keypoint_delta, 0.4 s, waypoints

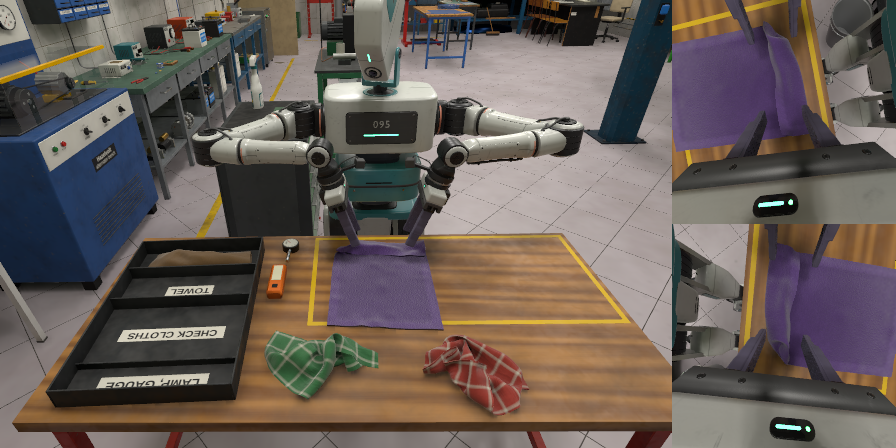R 38 644 969, 34 94 -3, -6 -1 -100, 66. L 191 643 961, -34 94 1, 6 2 100, 66. Base. Camera 1535, -1 53 85, 100 2 0

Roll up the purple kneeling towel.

R501500506501503491501497492 L499499506499503491499496491 B500500500
